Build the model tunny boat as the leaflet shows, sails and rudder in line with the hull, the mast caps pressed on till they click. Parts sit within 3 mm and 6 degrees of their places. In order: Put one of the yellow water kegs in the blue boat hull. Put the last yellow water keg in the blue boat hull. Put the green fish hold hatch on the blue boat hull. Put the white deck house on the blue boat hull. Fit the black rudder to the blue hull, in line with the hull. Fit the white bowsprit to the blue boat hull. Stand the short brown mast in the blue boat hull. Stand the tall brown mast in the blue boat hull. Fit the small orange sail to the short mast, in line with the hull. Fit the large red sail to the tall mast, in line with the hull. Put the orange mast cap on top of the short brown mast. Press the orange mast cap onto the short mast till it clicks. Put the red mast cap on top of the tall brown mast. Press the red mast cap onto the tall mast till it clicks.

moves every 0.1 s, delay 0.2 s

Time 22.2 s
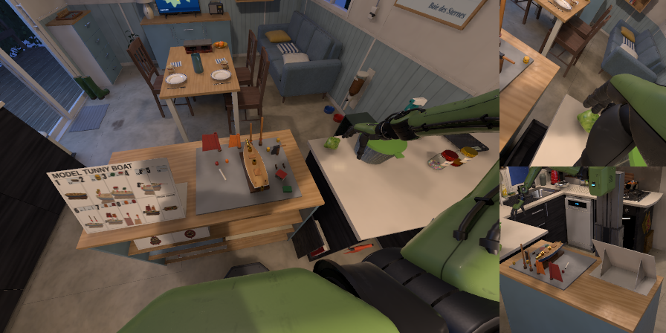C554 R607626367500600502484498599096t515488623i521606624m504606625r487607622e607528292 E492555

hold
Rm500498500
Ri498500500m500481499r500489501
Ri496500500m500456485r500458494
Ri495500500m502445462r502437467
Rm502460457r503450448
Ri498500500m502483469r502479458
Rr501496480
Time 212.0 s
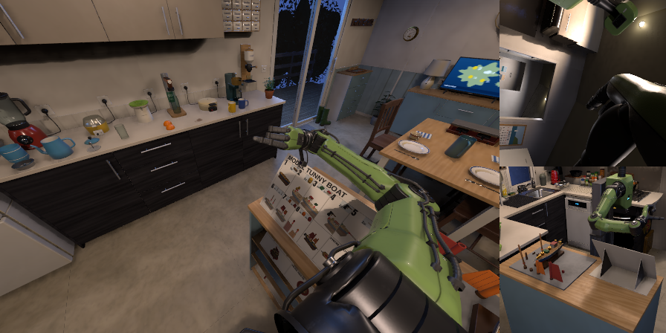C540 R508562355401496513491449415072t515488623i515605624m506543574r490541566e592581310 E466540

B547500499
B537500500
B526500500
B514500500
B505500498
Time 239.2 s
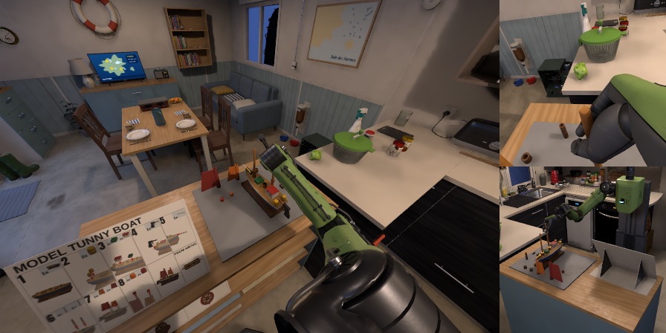C540 R526612392471576558591503541000t514536624i516557626m506543574r490541566e563613310 E466540

R500500497
R500500497500501500500
R501500497
R501500497
R501501497
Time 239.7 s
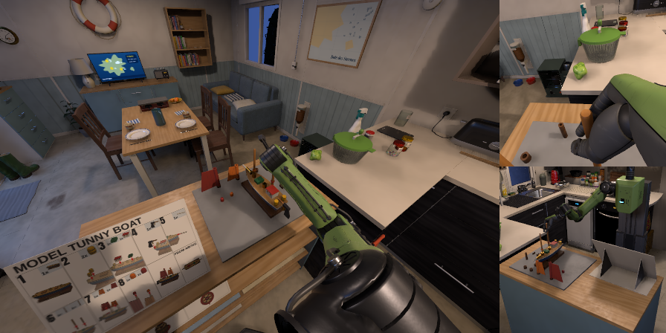C540 R526612391471576558591503541000t514536624i516557626m506543574r490541566e563613309 E466540

R501500497
hold
R500499498
hold
hold
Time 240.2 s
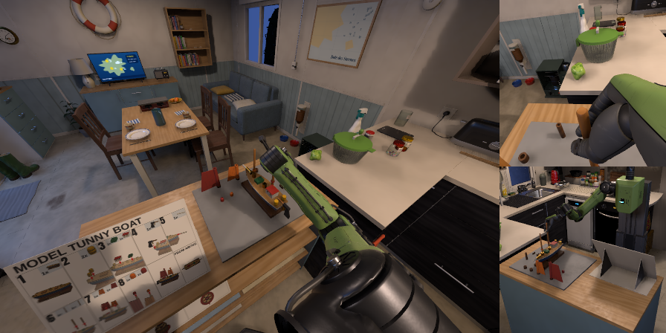C540 R527612389472576558591503540000t514536624i516557626m506543574r490541566e564613309 E466540

hold
hold
hold
hold
hold
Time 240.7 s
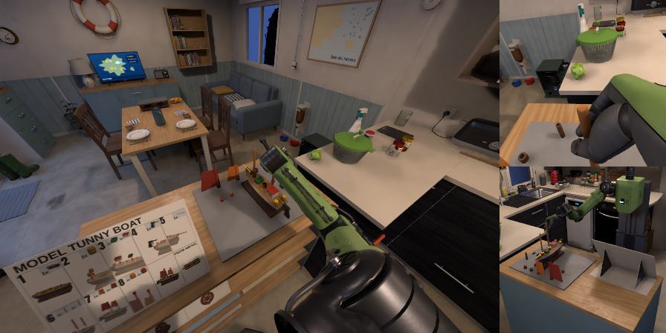C540 R527612389472576558591503540000t514536624i516557626m506543574r490541566e564613309 E466540

hold
Rt501496500i500504499
Rt500488500i499513499
hold
Rt500492500
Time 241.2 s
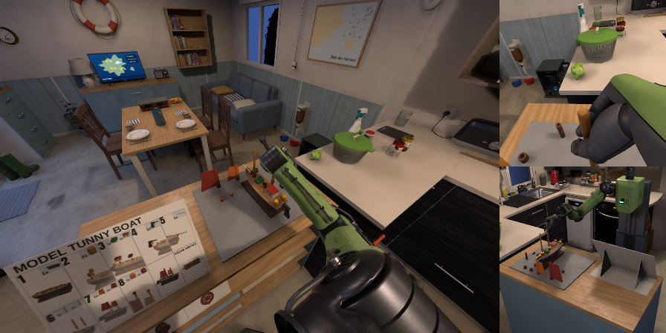C540 R527612389472576558591503540000t515535624i516557626m506543574r490541566e564613309 E466540

hold
hold
hold
R500501499500500500500
R501502497
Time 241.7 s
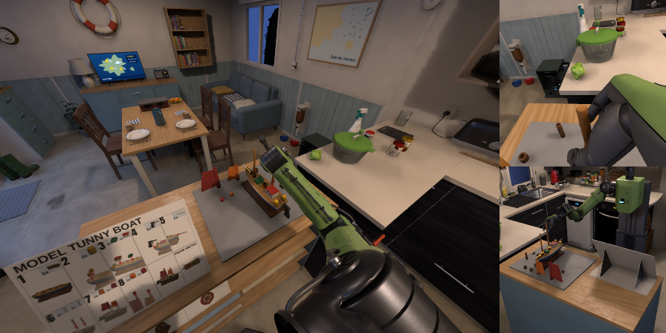C540 R527612389472576558591503540018t515524624i515570625m506543574r490541566e564613309 E466540

R503504495501500499500
R503506494501499499500
R503510495500499499500
R502512496500498499500
R501515498500497499500
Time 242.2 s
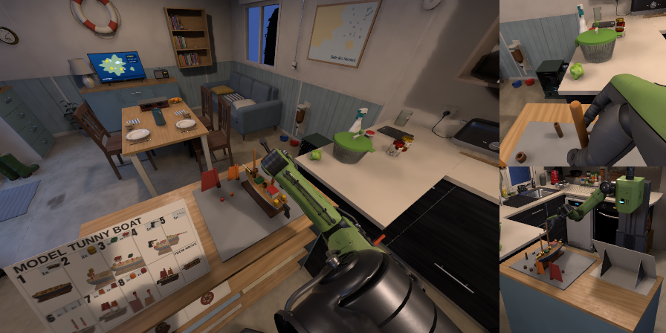C540 R528613387472576558591502541018t515524624i515570625m506543574r490541566e566613307 E466540

R501515499500496499500
R500514499500496499500
R500512499501497499500
R500509500501497500500
R500506501500498499500
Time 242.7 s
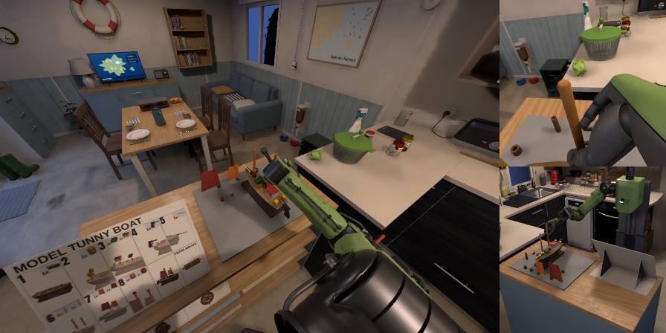C540 R528621386471577557589500545018t515524624i515570625m506543574r490541566e570615303 E466540

hold
hold
hold
R500500499
hold
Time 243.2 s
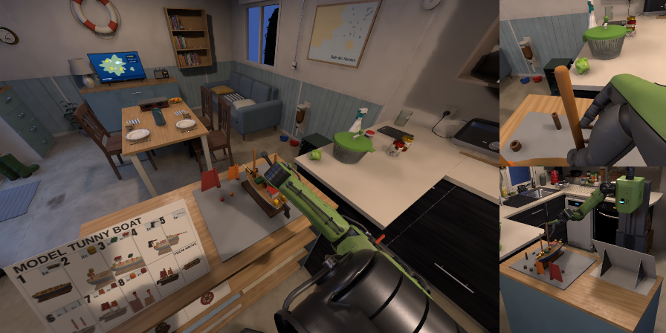C540 R528623386470577557588499548018t515524624i515570625m506543574r490541566e572615301 E466540

hold
R500500499
hold
R500500499
R500500499t500502500
Rt500506500i500496500
hold
Rt500505500i500496500
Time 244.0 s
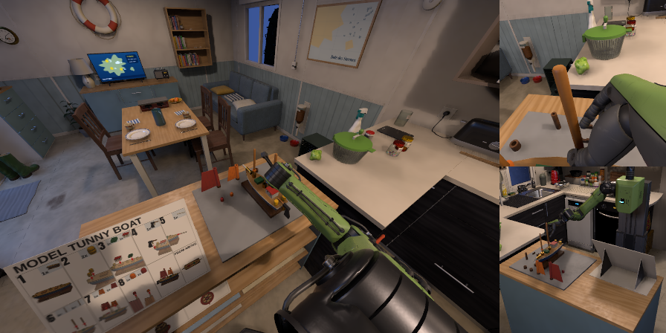C540 R529623386470577557588499548017t515525624i515570625m506543574r490541566e572615301 E466540

Rt500504500i500496500
Rt500504500i500496500
Rt500504500i500496500
Rt500505500i500496500
Rt500505500i500496500
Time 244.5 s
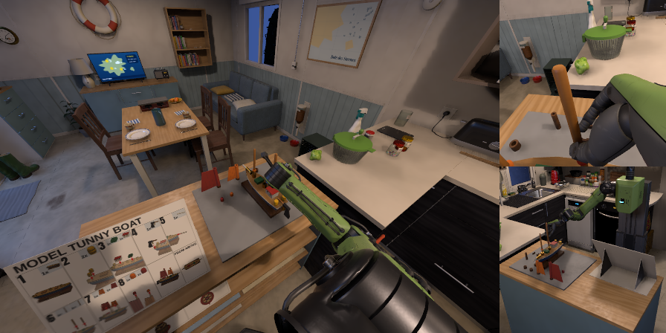C540 R529623386470577557588499548006t515533625i515564625m506543574r490541566e572615301 E466540

Rt500505500i501495500
Rt500501500i500499500
Rt500506498i501494498r500500499
Rt501512496i502489496m500500497r500500497
Rt501515494i502485495
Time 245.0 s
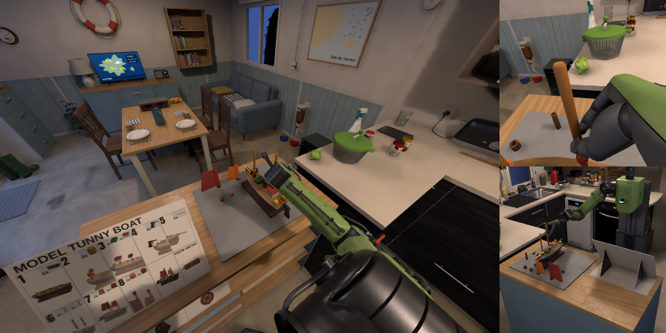C540 R529623386470577557588499548000t515536625i516560626m506543574r490541566e572615301 E466540

Ri502486495m500500497r500500497
Rt502516494i503485494m500500497r500500497
Rm500500497
Rt502515495m500500497r500500497
Rm500500497
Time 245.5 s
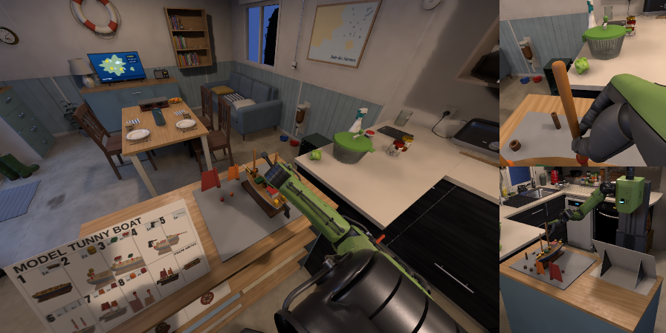C540 R529623386470577557588499548000t515538624i517559625m506543569r490541561e572615301 E466540

Rm500500497r500501497
R499499499
Ri501486495m500500497r500501498
hold
R500500500t503516494m500501498r500501498
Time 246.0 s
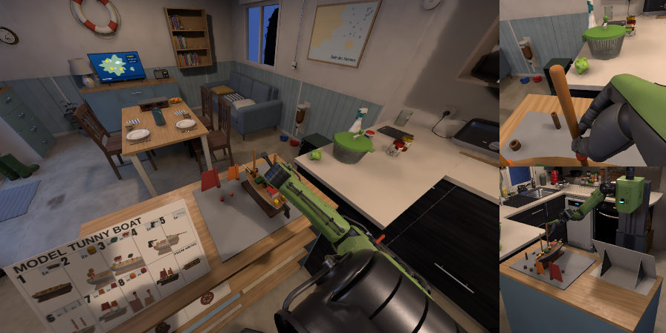C540 R528623386470577557588499548000t515538624i517558625m506543565r490542558e572615301 E466540

R501499501500502501500
R501496502499505503500
R499492502498506503500
R497489502498505503500
R494488502499502501500
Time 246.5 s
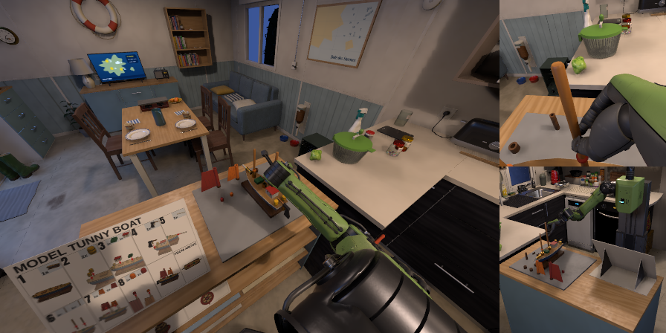C540 R529622386471577557590502544000t515539624i516559625m506544563r490543556e571615302 E466540

R491488502500498500500
R488490501500496500500
R487493500500495500500
R487496501500494500500
R488500501501494500500
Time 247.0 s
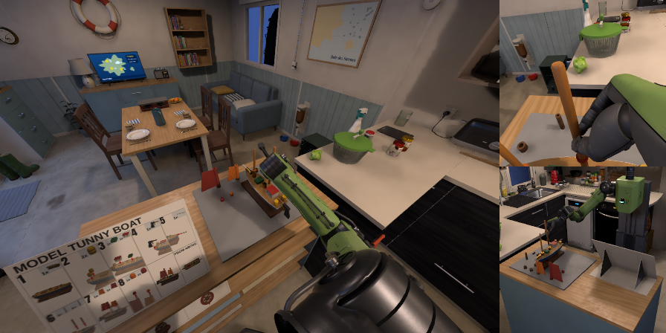C540 R524617387469577556589504545000t515539624i516559625m506544563r490543555e565615306 E466540

R490502501500496500500
R493503500500497500500
R496502500
R498502500500499500500
Rt503515495m500501500r500501500
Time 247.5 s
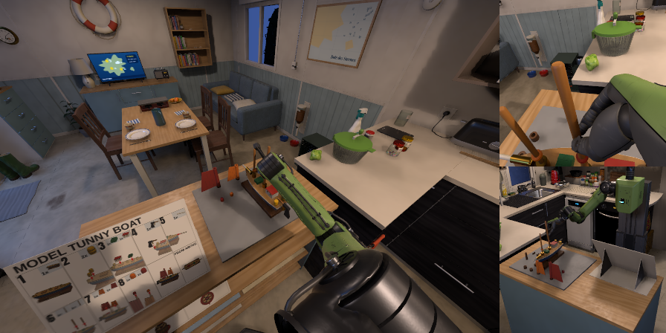C540 R519617387465577553586503552000t515539624i516559625m506544563r490543555e562617306 E466540

hold
hold
R500500499502498499500
R500499499503496498500
R500499499503495497500
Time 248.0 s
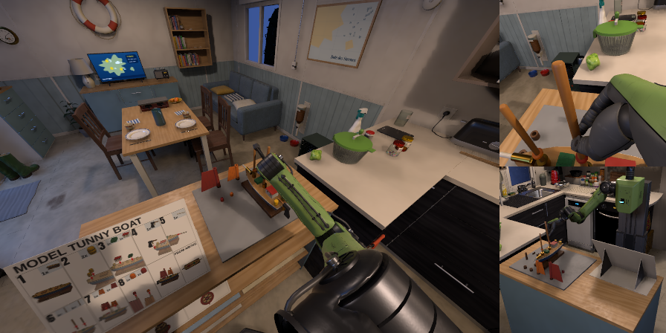C540 R519618387464577553585503552000t516539624i516559625m506545563r490544555e562617305 E466540

R500500499503495497500
R500501500
hold
hold
hold
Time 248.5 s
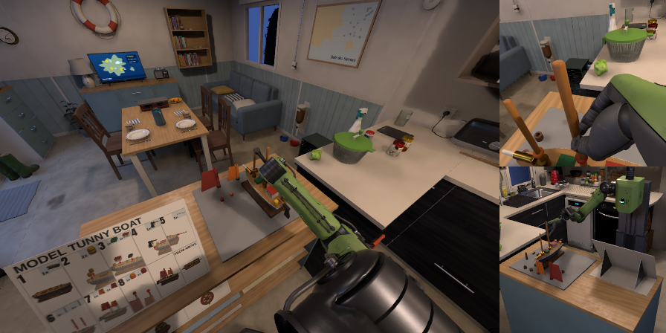C540 R519618387464576554581498558000t516539624i516559625m506545563r490544555e565617304 E466540

R500500500
R501501500
R501502499
R501502499
R500502499
R500503499
R500504499500499500500
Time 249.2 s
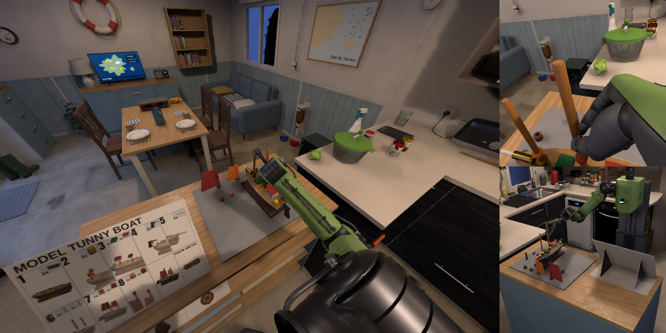C540 R520618387464576554581498558000t516539624i516559625m506545563r490544555e566617303 E466540

R500504500
hold
hold
R500500499
hold
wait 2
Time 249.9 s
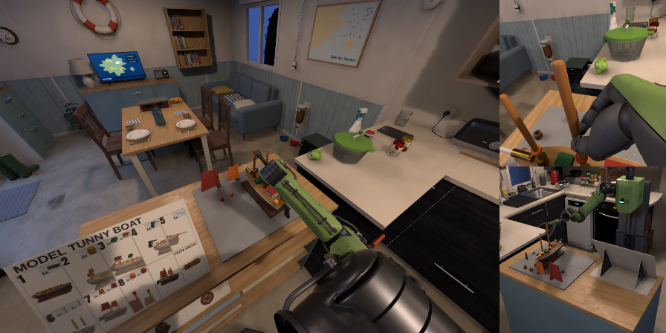C540 R520620387463576554581498559000t516539624i516559625m506545563r490544555e567617302 E466540

hold
R499501501500499499500
R499504501500498499500
R499506500500497499500
R499506500501497499500
R499505500
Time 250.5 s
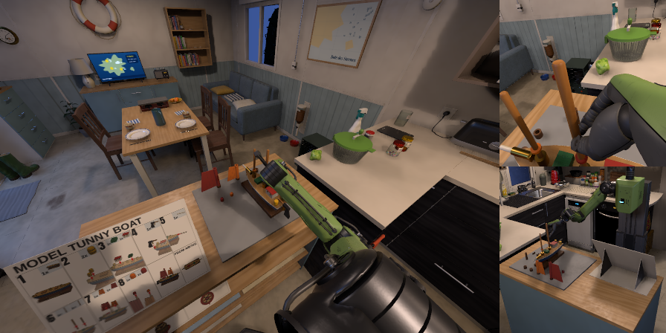C540 R520621387463576553580497560000t516539624i516559625m506545563r490544555e567617302 E466540

R499506500500499500500
R499505500500499500500
R499503500
hold
hold
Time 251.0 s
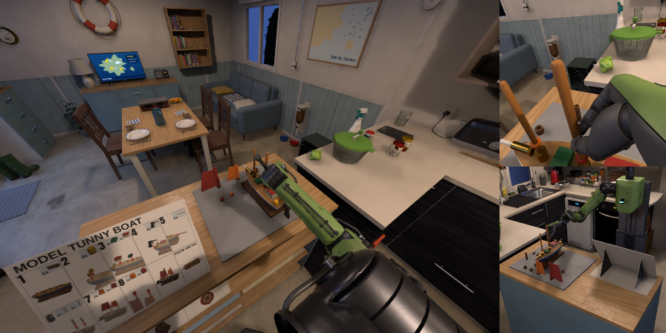C540 R519624387462576553578496563000t516539624i516559625m506545563r490544555e568618300 E466540

hold
R500501501
hold
R500500500t502510496i502489496
Rt503507497i501492497
Rt501500500i500499500m500499501r500499502
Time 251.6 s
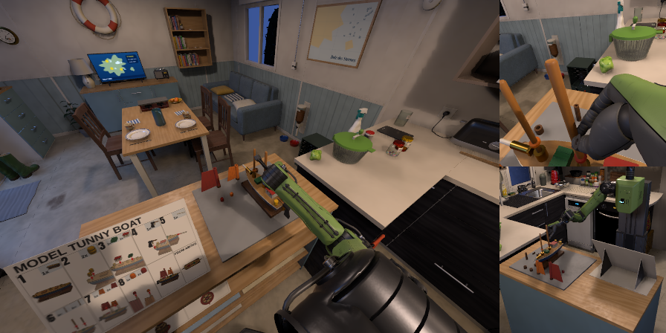C540 R520624387462576552578496562000t515543623i516555624m506545563r490544555e568618300 E466540

Ri500498500m500499503r500498503
Rm500499504r500498503
Rr500499503
R499500501t501503499m500500502
Rm500500502
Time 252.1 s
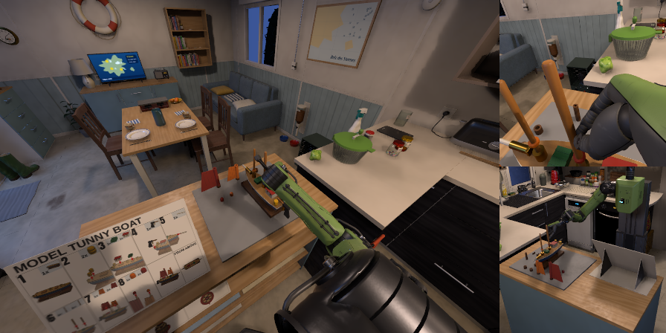C540 R520624387462576553578496562000t514543623i516555625m507544565r490542558e568618300 E466540

Ri501496498
R499500501
Ri501496499
Rt501501500i500497500r500500501
Rt501494501i499503500m500500502r500499503
Rt501486502i499510501m500499504r500499505
Rt501483501i499513501m500500505r500499505
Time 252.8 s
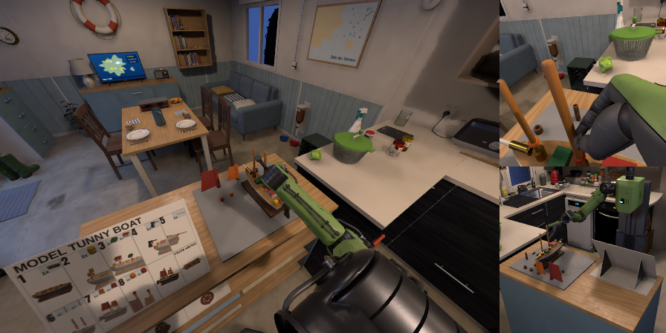C540 R520624387462576553578496562000t514543623i516555625m507544568r490541560e568618300 E466540

Ri499511501m500499503
Rm500500502
Ri500502500
hold
R500497499500501500500
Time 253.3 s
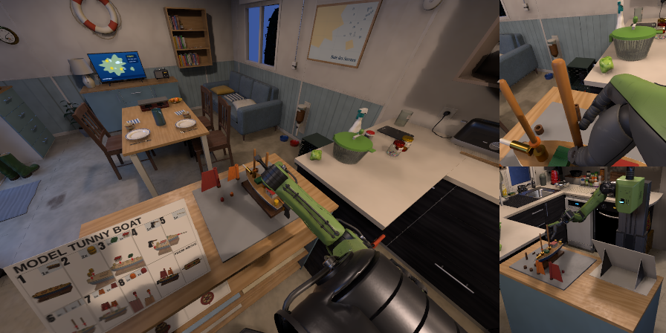C540 R520624387462576553578496563016t515526624i515568626m507543574r490540566e568618300 E466540

R502492496500502500500
R505486493500504499500
R508482489500505499500
R508482489501505499500
R507487490501505500500
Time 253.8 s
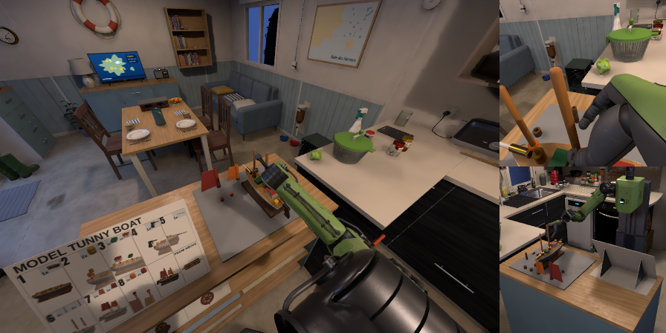C540 R521621385464576554580496560017t515525624i515569626m507543574r490540566e569617301 E466540

R505492493
R503496497
hold
R500500500
R499500500499500500500
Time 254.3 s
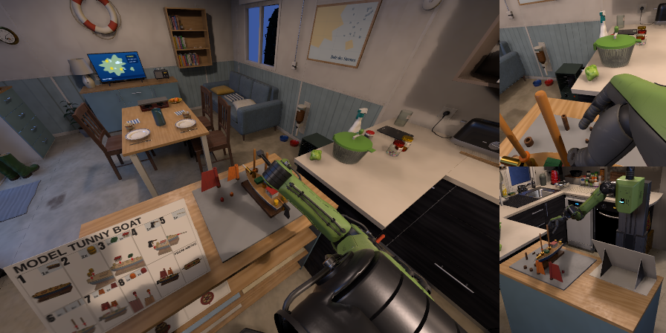C540 R524615381468576557583495555017t515525624i515569626m507543574r490540566e572614302 E466540

hold
hold
R499490501501499499500t500494500i500506500
R498479502503499499500
R495467504505498498500
